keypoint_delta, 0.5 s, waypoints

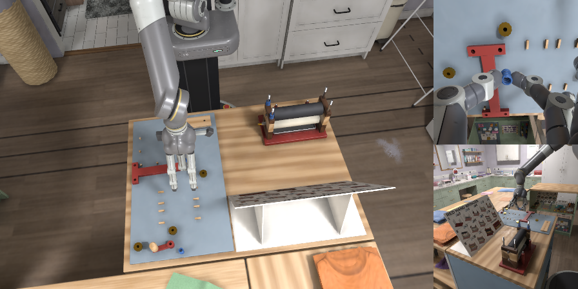R -144 923 544, 0 100 -1, 4 -1 -100, 9, tips 0 -16 175, 30 99 175, 0 16 178, -30 98 175. Base. Camera 1055, -3 84 54, 100 4 0

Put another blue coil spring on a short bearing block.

R637442545498499492504500511t500509496i500496501m500485494r500496501 B500500500
